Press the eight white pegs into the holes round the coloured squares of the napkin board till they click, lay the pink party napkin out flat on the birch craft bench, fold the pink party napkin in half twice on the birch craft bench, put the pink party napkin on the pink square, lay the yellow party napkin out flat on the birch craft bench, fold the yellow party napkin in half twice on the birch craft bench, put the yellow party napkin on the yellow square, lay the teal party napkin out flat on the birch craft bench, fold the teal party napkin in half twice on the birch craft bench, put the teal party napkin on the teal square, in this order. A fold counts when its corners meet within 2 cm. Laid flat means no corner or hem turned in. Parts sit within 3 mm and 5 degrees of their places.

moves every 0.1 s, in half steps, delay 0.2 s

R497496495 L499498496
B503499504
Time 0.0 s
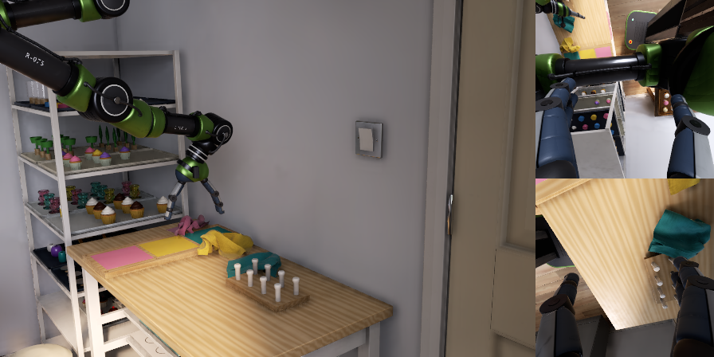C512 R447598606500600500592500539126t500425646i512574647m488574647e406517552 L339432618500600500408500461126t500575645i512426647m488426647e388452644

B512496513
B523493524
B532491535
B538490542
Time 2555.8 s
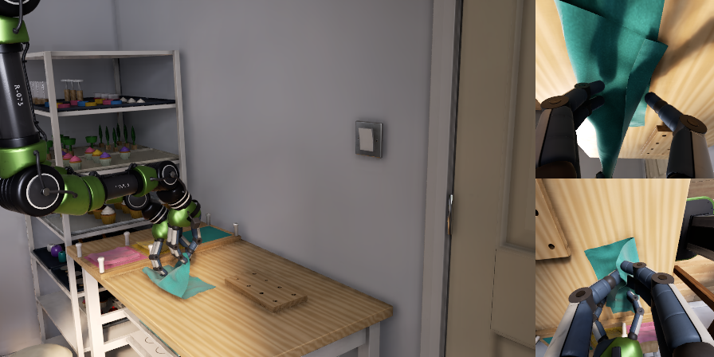C512 R441623585492600501419494442000t500492646i512503648m488503648e382556504 L429642614516596478583499556055t500537645i512464647m488464646e329554594

L513500509
L511498506
L509498506
hold
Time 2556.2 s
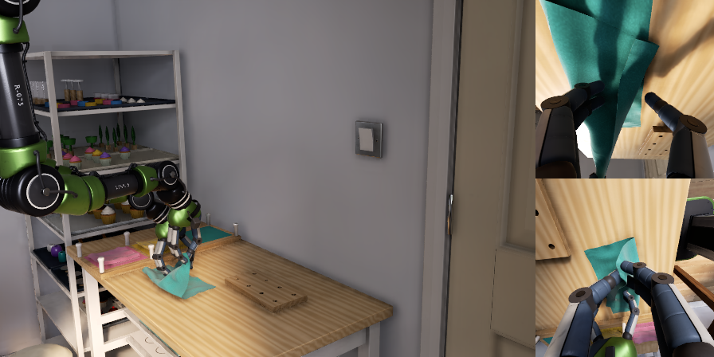C512 R441623585492600501419494442000t500492646i512503648m488503648e382556504 L431643616516596478583499556055t500537645i512464647m488464646e332554595

hold
hold
L500500498t500496500i500504500m500504500
L502500498t500488500i500512500m500512500
L504500501t500488500i500512500
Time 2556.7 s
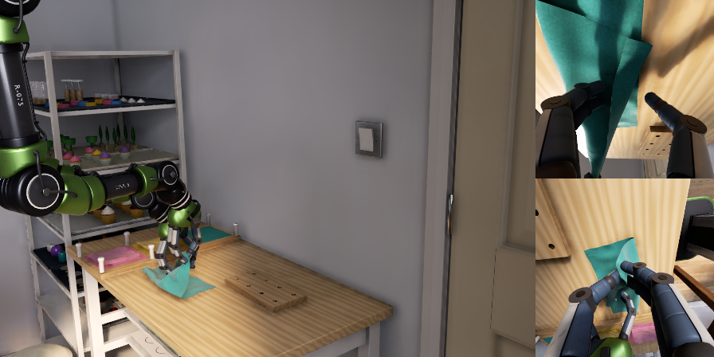C512 R441623585492600501419494442000t500492646i512503648m488503648e382556504 L433643617516596478583499556055t500537645i512464647m488464646e334553595

L506500501498500498500t500488500i500513500m500512500
Lt500491500m500508500
Lt500496499i500503499m500503499
Lt500497500i500503500m500503500
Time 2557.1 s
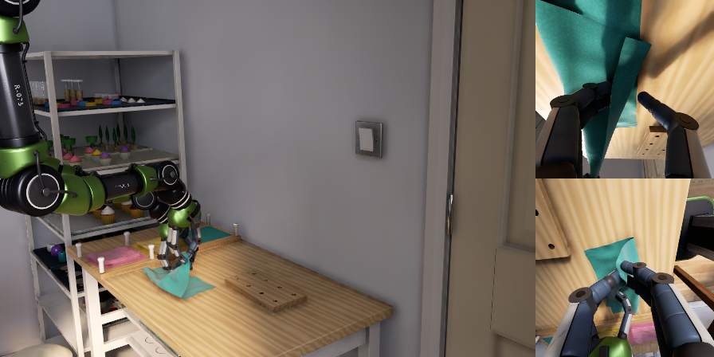C512 R441623585492600501419494442000t500492646i512503648m488503648e382556504 L433643617517596478583499556032t500525646i512476647m488475647e335553596

Li500502500m500501500
Lt500496499i500504499m500503500
Lt500499500i500501500m500501500
Lt500497499i500503499m500502499
Lt500499500i500502500m500502500
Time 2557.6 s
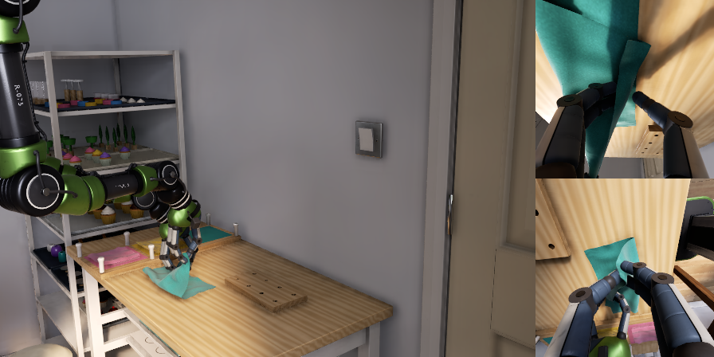C512 R441623585492600501419494442000t500492646i512503648m488503648e382556504 L434643617517596477583498556020t500519645i512482646m488481646e335553596

Li500501500m500501500
Lt500496499i500503500m500503500
Lt500500501i500500501m500502501
Lt500499500i500501500m500501500
Lt500502501i500499500m500499500
Lm500501500
Lm500500501
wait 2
Lm500500499
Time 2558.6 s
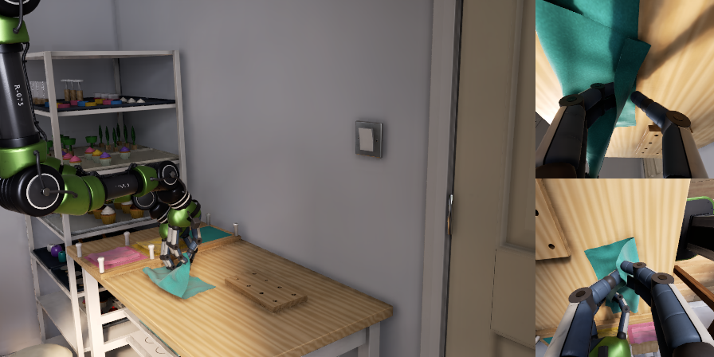C512 R441623585492600501419494442000t500492646i512503648m488503648e382556504 L434643617517596477583498556016t500517645i512484646m488484647e335553596

Lm500500499
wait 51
L500500502502500500500
L499500506
L500500510504500503500
L499500514504500503500
L499500514505500503500
